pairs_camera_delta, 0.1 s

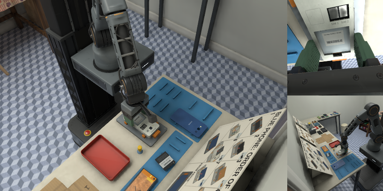R -30 79 981, 1 63 78, -66 59 -47, 64. Camera 851, -1 -63 -78

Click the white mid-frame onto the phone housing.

position x=+0 y=+1 z=+2 grip=-5
